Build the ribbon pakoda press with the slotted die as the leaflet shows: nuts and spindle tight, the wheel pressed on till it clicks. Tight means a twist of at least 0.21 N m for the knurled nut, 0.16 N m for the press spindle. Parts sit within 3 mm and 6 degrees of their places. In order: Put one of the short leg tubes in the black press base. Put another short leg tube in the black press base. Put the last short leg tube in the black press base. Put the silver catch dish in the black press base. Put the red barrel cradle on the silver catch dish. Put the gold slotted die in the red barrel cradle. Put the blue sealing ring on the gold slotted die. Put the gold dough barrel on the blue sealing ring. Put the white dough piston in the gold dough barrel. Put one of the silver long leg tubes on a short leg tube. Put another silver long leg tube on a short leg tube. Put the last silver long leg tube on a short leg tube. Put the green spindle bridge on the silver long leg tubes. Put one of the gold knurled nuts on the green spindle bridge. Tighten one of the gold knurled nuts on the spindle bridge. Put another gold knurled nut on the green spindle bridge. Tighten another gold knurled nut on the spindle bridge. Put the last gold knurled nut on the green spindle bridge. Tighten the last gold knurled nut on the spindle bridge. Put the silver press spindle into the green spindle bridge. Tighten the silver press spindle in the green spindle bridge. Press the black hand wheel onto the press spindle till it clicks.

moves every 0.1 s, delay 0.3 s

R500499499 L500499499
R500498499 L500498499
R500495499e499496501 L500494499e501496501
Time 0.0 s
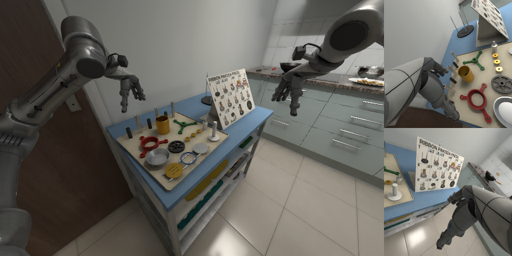C534 R576543356500600500515500599104t509490633i525612635m507613635r489613631e633531283 L439548372500600500485500401104t509510633i525388635m507387635r489387631e372552315 E509534

R500490499e500491501 L500489499e501491501
R500484498e500486501 L500484498e501486501
R500480498e499483502 L500480498e501482501
R500477499e498480502 L500477499e502480502
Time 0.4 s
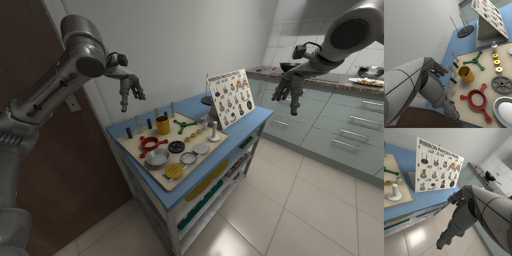C534 R576543356500600500515500599104t509490633i525612635m507613635r489613631e633531282 L439548372500600500485500401104t509510633i525388635m507387635r489387631e372552315 E509534

R500475499e498479502 L500475499e503479503
R500478499e499481502 L500478499e502481502
R500478499e499481502 L500478499e501480501
R500480499e499481502 L500480499e501481501
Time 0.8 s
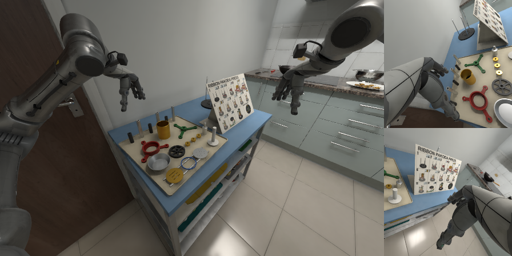C534 R576541356500600500515500599104t509490633i525612635m507613635r489613631e633530283 L439547372500600500485500401104t509510633i525388635m507387635r489387631e372551315 E509534

R500478498e499480501 L500478498e501480501
R500480499e499482501 L500480498e501482501
R500483499e499485502 L500483499e501485501
R500483499e500485502 L500483499e501485501
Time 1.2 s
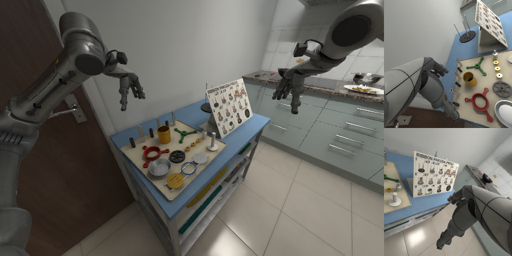C534 R576541356500600500515500599104t509490633i525612635m507613635r489613631e633530283 L439547372500600500485500401104t509510633i525388635m507387635r489387631e372551315 E509534

R500479499e500481501 L500479499e501481501
R500479498e500480501 L500478499e501480501
R500478498e499480501 L500478498e501480501
R500481499e499482502 L500481498e502483501
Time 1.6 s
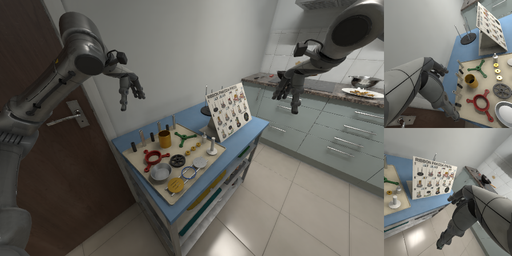C534 R576541356500600500515500599104t509490633i525612635m507613635r489613631e633531283 L439547371500600500485500401104t509510633i525388635m507387635r489387631e372551315 E509534

R500480499e499482502 L500480499e502482502
R500478499e499481502 L500478500e502480502
R500479498e499481501 L500479499e501481501
R500483498e500484501 L500482498e501484501
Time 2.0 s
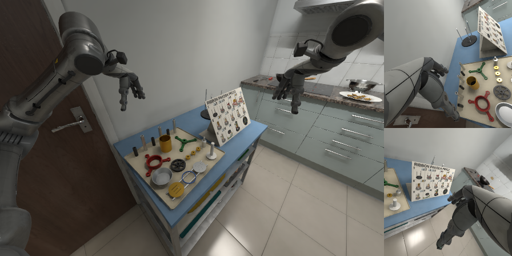C534 R576542356500600500515500599104t509490633i525612635m507613635r489613631e633531283 L439547371500600500485500401104t509510633i525388635m507387635r489387631e372551315 E509534

R500481499e499483502 L500481498e501483501
R500480499e499482502 L500481499e501482501
R500479499e499482502 L500480499e502482502
R500479499e499481502 L500479498e502482502
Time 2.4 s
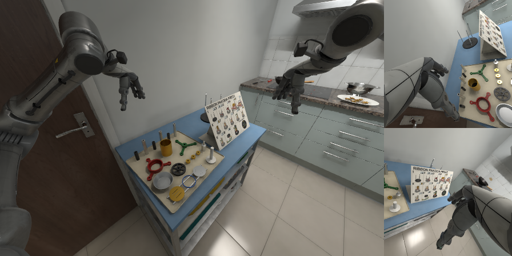C534 R576541356500600500515500599104t509490633i525612635m507613635r489613631e633530283 L439547371500600500485500401104t509510633i525388635m507387635r489387631e372551315 E509534

R500479499e499481502 L500478498e501480502
R500480498e500481501 L500479499e501480501
R500481498e500481501 L500480499e501481501
R500483499e501482501 L500484499e500483500
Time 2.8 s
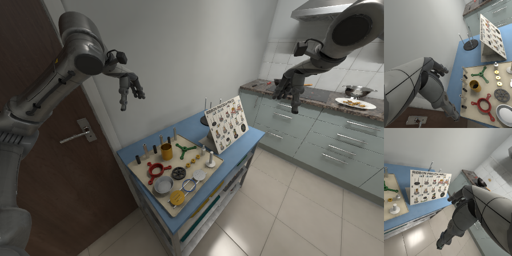C534 R576541356500600500515500599104t509490633i525612635m507613635r489613631e633531283 L439547371500600500485500401104t509510633i525388635m507387635r489387631e372551315 E509534

R500488499e500487501 L500488498e500488500
R500493499 L500493498e501494501
hold
hold
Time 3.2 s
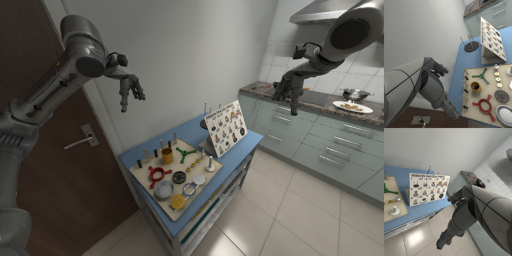C534 R576543356500600500515500599104t509490633i525612635m507613635r489613631e633531282 L439549371500600500485500401104t509510633i525388635m507387635r489387631e372552315 E509534

hold
hold
E499501
R500499498 E484506
E456517
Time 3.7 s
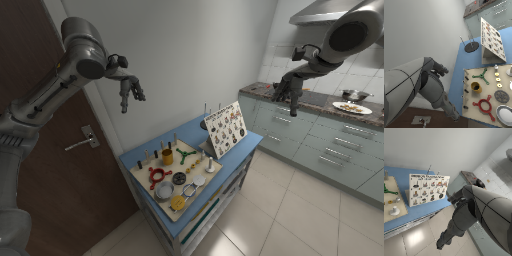C534 R576543356500600500515500599104t509490633i525612635m507613635r489613631e633531282 L439549371500600500485500401104t509510633i525388635m507387635r489387631e372552315 E509534

E422530
E393541
E378546
E380546
E401538
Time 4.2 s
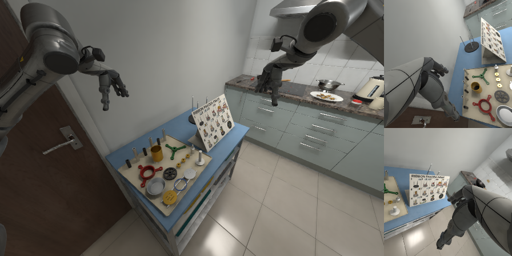C538 R549542371500600500495500600104t509490633i525612635m507613635r489613631e620530310 L411547358500600500505500400104t509510633i525388635m507387635r489387631e357551288 E497538

E435525
hold
hold
hold
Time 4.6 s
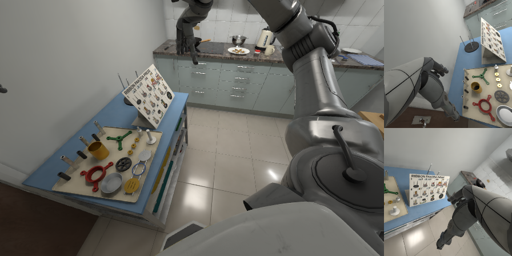C549 R477538381500600500449500586104t509490633i525612635m507613635r489613631e568526360 L362544305500600500551500414104t509510633i525388635m507387635r489387631e346547219 E469549

hold
hold
hold
hold
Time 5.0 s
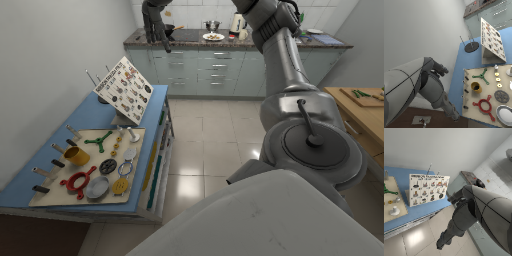C550 R466538380500600500442500582104t509490633i525612635m507613635r489613631e558526366 L357543295500600500558500418104t509510633i525388635m507387635r489387631e347547208 E465550

Ri499500500m500496500
Ri497500500m499475496r499483501
Ri494500500m499446477r499454491
Ri493500499m500443458r500434460
Rm501464454r501450443
Rm501486471r502478451
hold
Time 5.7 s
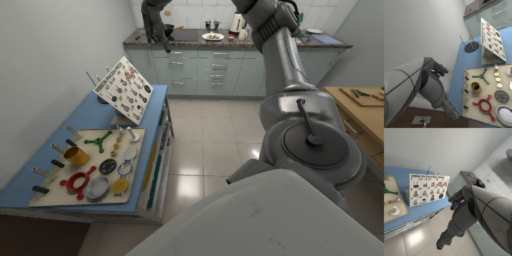C550 R466538380500600500442500582080t509490633i519612635m505561614r488565620e558526366 L357543295500600500558500418104t509510633i525388635m507387635r489387631e347547208 E465550

Rm500499493
Rm500500495
hold
hold
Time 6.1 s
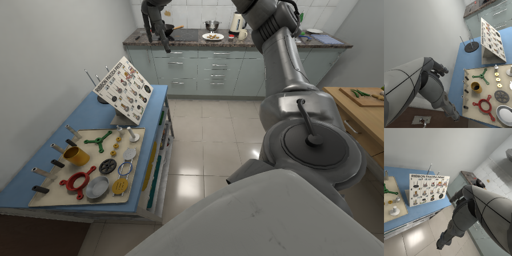C550 R466538380500600500442500582074t509490633i517612634m506547584r489543572e558526366 L357543295500600500558500418104t509510633i525388635m507387635r489387631e347547208 E465550

hold
R501501497499500500500
R501505493496500500500
R501510488493500500500e502503500
R502514483490500500500e503503500
R503517477486500501500e504505500
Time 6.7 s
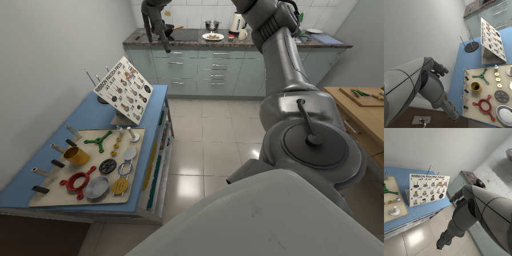C550 R466539379500600499442501582074t509490633i517612634m506547580r490543572e558527366 L357543295500600500558500418104t509510633i525388635m507387635r489387631e347547208 E465550

R504521471481501500500e506506500
R506523467477503499500e506508500
R507522462474504499500e509507499
R506519458470506499500e509508499
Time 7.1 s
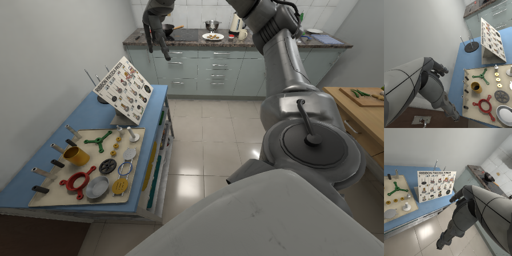C550 R467545370500598481442515580074t509490633i517612634m506547580r490543572e561528366 L357543295500600500558500418104t509510633i525388635m507387635r489387631e347547208 E465550

R503511455466509500500e508507499
R494499456462514502500e507508500
R482484460457519505500e504506500
R468467468453526508500e501504500
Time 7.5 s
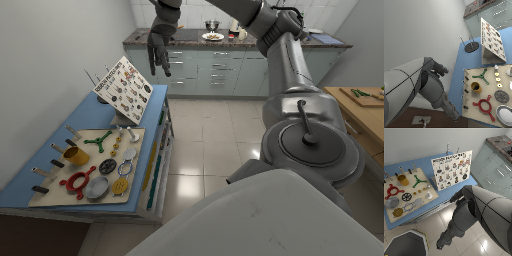C550 R468554352498583445449547572074t509490633i517612634m506547580r490543572e565530365 L356543295500600500558500418104t509510633i525388635m507387635r489387631e347546208 E465550

R457452483449533508500e498504501
R452442501443538505500e497502501
R452440522438540501500e497501501
R456445544434541498500e497502501
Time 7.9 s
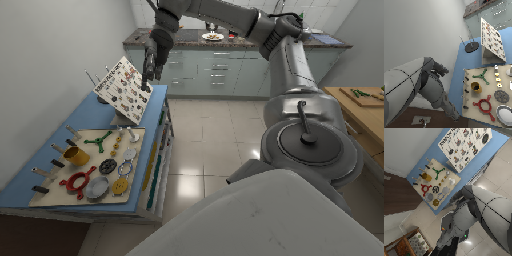C550 R457543335469534411463581545074t509490633i517612634m506547580r490543572e566531365 L356543295500600500558500418104t509510633i525388635m507387635r489387631e347547208 E465550

R461457564431541494500e498502501
R467474578428541491500e497501501
R474493581427539489500e496499501
R481511574426536487500e496493500
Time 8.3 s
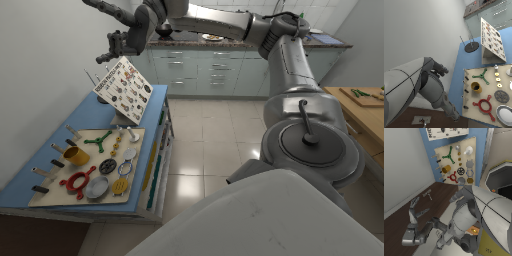C550 R435516349423465447472594478074t509490633i517612634m506547580r490543572e565530365 L357543295500600500558500418104t509510633i525388635m507387635r489387631e348547208 E465550

R487525558426533485500
R493536541429531484500
R500544528433530485500
R508550519437531485500
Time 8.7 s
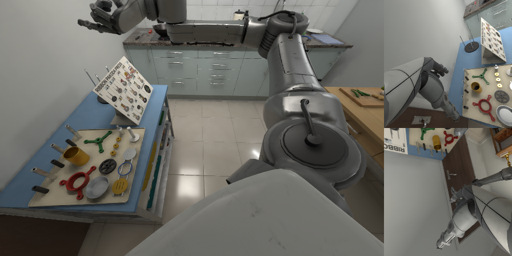C550 R423516385410473535457539419074t509490633i517612634m506547580r490543572e563527365 L357543295500600500558500418104t509510633i525388635m507387635r489387631e347547208 E465550

R516555513441532485500
R523555508447533486500
R527553502452533486500
R530549497457532486500e495484496
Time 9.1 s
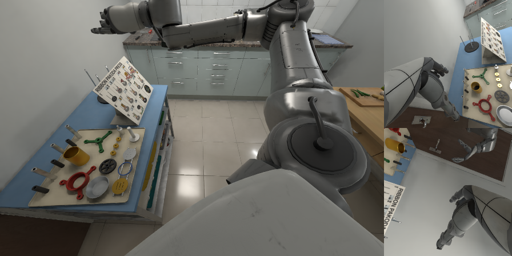C550 R425539398436545562424477439074t509490633i517612634m506547580r490543572e561518363 L357543295500600500558500418104t509510633i525388635m507387635r489387631e348547208 E465550

R531543493463530487500e495483495
R531536491470528488500e495486496
R528529489475525489500e495489497
R525523490480521490500e495490498
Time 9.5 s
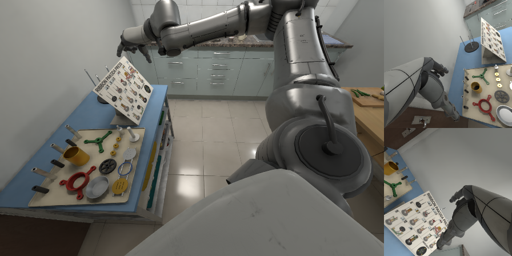C550 R437563398474590536404472500074t509490633i517612634m506547580r490543572e561512361 L357543295500600500558500418104t509510633i525388635m507387635r489387631e347547208 E465550

R520517491485517492500e496492498
R514511493490512494500e495495499
R509506495494507496500e495498500
hold
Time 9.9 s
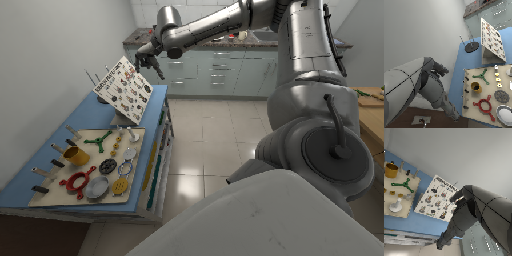C550 R450576393495600507408493540074t509490633i517612634m506547580r490543572e561509360 L357543295500600500558500418104t509510633i525388635m507387635r489387631e347547208 E465550

hold
hold
R501499499
hold
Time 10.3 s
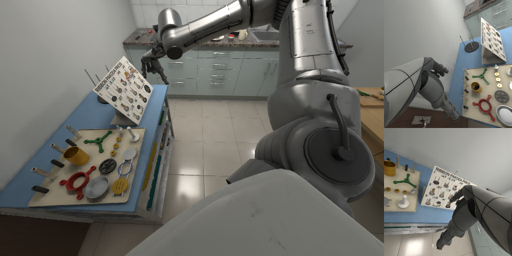C550 R453578391500600500412500548074t509490633i517612634m506547580r490543572e560508360 L357543295500600500558500418104t509510633i525388635m507387635r489387631e347547208 E465550

R502499499
R502498498
hold
hold
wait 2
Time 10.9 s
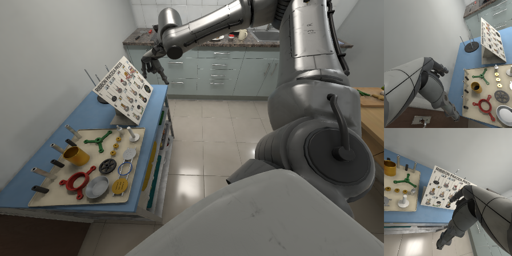C550 R453578391500600500412500548074t509490633i517612634m506547580r490543572e561507360 L357543295500600500558500418104t509510633i525388635m507387635r489387631e347547208 E465550

hold
B500497503
B501492510
B502485518
B503479524
B505473532
B506467539
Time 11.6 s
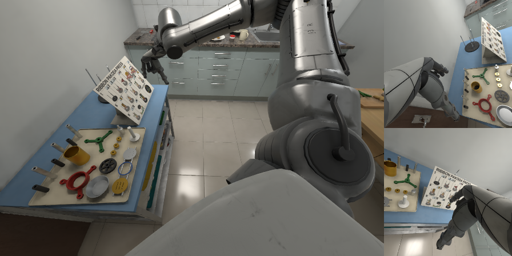C550 R453578391500600500412500548074t509490633i517612634m506547580r490543572e561507361 L357543295500600500558500418104t509510633i525388635m507387635r489387631e349547208 E465550

B507461546
B508456552
B509452558
B510447563
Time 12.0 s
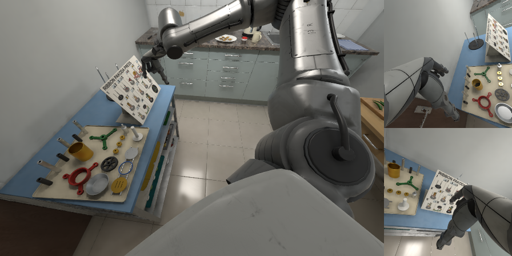C550 R453578391500600500412500548074t509490633i517612634m506547580r490543572e560507363 L357543296500600500558500418104t509510633i525388635m507387635r489387631e350547207 E465550

B511443568
B512439573
B513436576
R501500500 L501499500 B514433580
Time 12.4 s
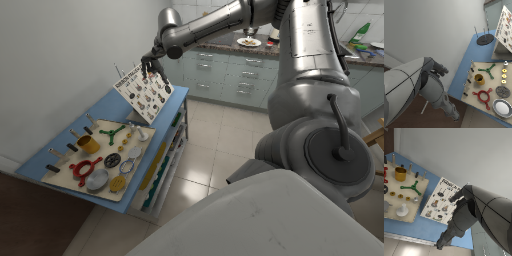C550 R453578391500600500412500548074t509490633i517612634m506547580r490543572e559507364 L356543296500600500558500418104t509510633i525388635m507387635r489387631e350547207 E465550

B514432582
B515431583
B515430584
B515429585
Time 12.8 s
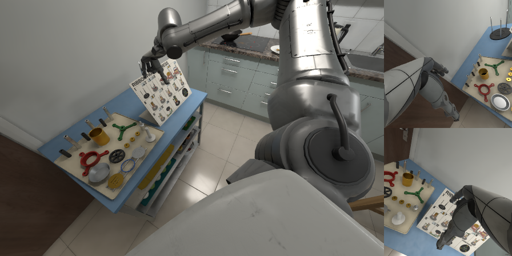C550 R453578391500600500412500548074t509490633i517612634m506547580r490543572e559508364 L356543296500600500558500418104t509510633i525388635m507387635r489387631e350547206 E465550

B515429585
B515430584
B514432582
B513434579
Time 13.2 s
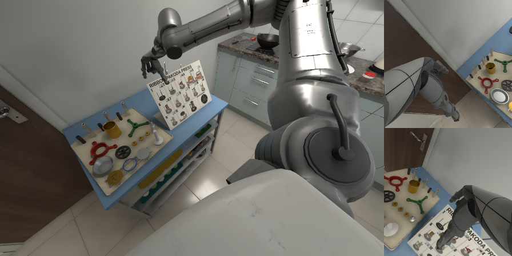C550 R453578391500600500412500548074t509490633i517612634m506547580r490543572e559508365 L356543296500600500558500418104t509510633i525388635m507387635r489387631e351547206 E465550

B513436576
B512439573
B511443568
B510447563
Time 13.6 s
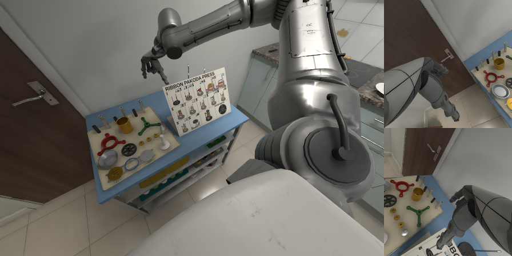C550 R453578391500600500412500548074t509490633i517612634m506547580r490543572e559507364 L356543296500600500558500418104t509510633i525388635m507387635r489387631e350547206 E465550

B510452558
B508457552
B507462546
B506467539
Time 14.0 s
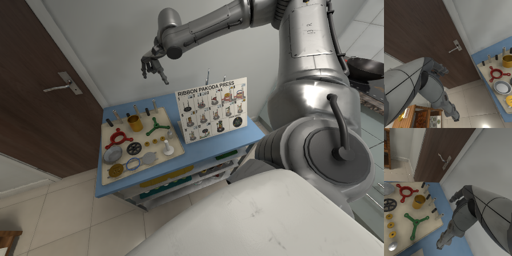C550 R453578391500600500412500548074t509490633i517612634m506547580r490543572e559507363 L356543295500600500558500418104t509510633i525388635m507387635r489387631e349547206 E465550

B504473532
B503479525
B502485517
B501492509
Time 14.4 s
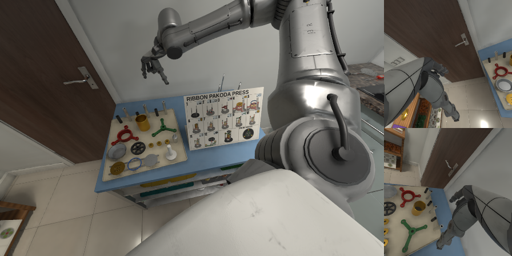C550 R453578391500600500412500548074t509490633i517612634m506547580r490543572e560507361 L356543295500600500558500418104t509510633i525388635m507387635r489387631e348547207 E465550

hold
hold
hold
hold
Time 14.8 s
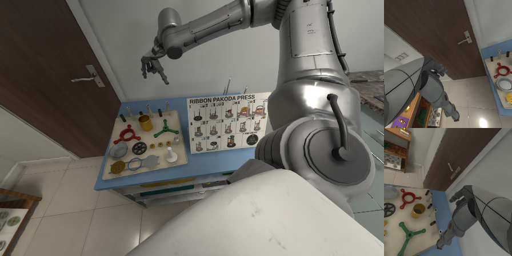C550 R453578391500600500412500548074t509490633i517612634m506547580r490543572e560507359 L356543295500600500558500418104t509510633i525388635m507387635r489387631e347546208 E465550

hold
hold
hold
hold
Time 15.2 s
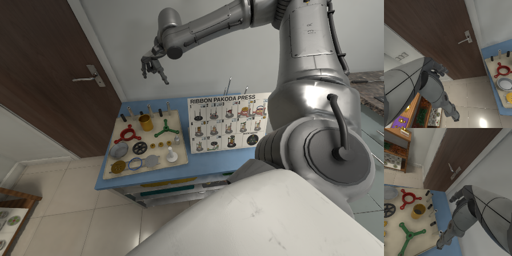C550 R453578391500600500412500548074t509490633i517612634m506547580r490543572e561507360 L356543295500600500558500418104t509510633i525388635m507387635r489387631e348547208 E465550

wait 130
R501498499t500501500i499496501
R501490499t500504501
R499483499i500493501
R489488500500501500500t501506501i500492501
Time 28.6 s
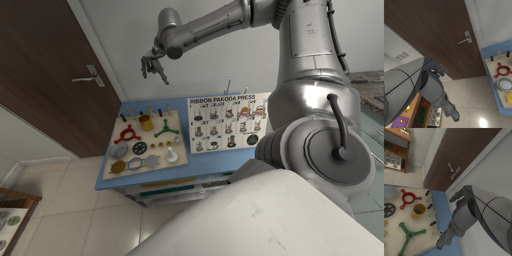C550 R453578391500600500412500548074t509490633i517612634m506547580r490543572e561507360 L356543295500600500558500418104t509510633i525388635m507387635r489387631e347546208 E465550

R477500501500502500500t501508500i500490500
R464516503500504500500t502510500i500490500
R457530504500506500500t501509500i500490500
R455538503501507500500t501509500i500490500e448522512
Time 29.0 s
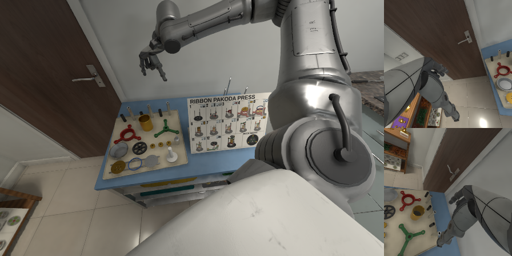C550 R449574392500600500413500549063t510496634i516603635m506547580r490543572e556506360 L356543295500600500558500418104t509510633i525388635m507387635r489387631e347547208 E465550

R455540503501508501500t502510500i500489500e447524509
R455540502501509501500t502509500i500489500
R455540503501509501500t502509500i500489500
R455540503501509501500t502509500i500495500
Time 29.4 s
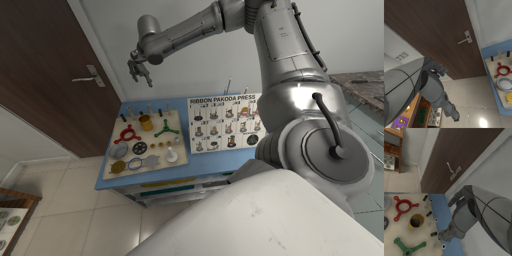C550 R431587393501600499417501556045t511507634i516590635m506547580r490543572e535514364 L356543295500600500558500418104t509510633i525388635m507387635r489387631e348546208 E465550

R455541503501510501500t501508500i500495500
R455541503501509501500t501507500e444537489
R456540504502508501500t499500499i500494499
R458538503502508501500t500511498i501484497m500500497r500500497
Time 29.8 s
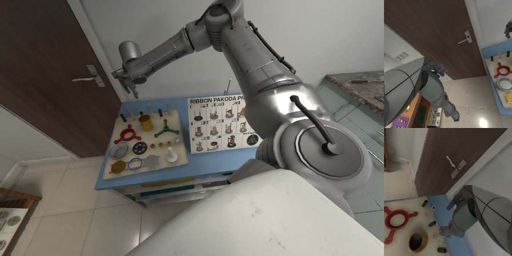C550 R411604395501600499425502567028t513519634i516579635m506547580r490543572e512528364 L357543295500600500558500418104t509510633i525388635m507387635r489387631e348546208 E465550

R463537503502507501500t500501500i499500500m500500501r499500500
R471534502502505501500t500504500i500499500m500500501
R479529502t499497501i499508502r500500502
R490522501501501501500
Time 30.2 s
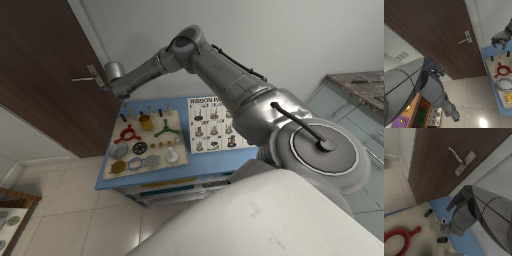C550 R393621396501600499434502575016t515526633i517569634m507547578r489543570e491544356 L357543295500600500558500418104t509510633i525388635m507387635r489387631e348546208 E465550

R499517500501501501500
R502509500
hold
hold
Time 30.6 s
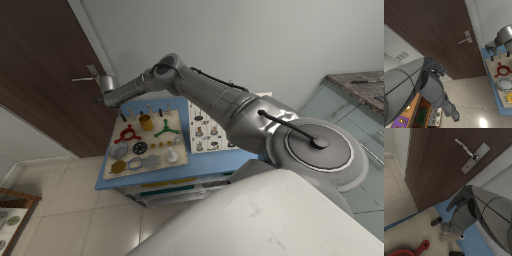C550 R385633397501600499436501577020t514525634i516576636m507547580r489543572e483554350 L357543295500600500558500418104t509510633i525388635m507387635r489387631e348546208 E465550

hold
R502508499e495508494
R503517499e493515492
R503520499e493519491
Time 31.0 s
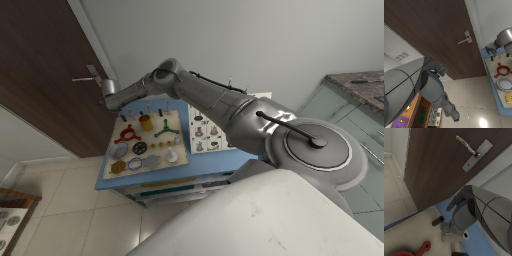C550 R385635397500600500437500578021t514524634i516576636m507547580r489543572e482555350 L357543295500600500558500418104t509510633i525388635m507387635r489387631e348546208 E465550

R503517499e495517491
R502510499e495513492
R502502499e496507495
Re497503496
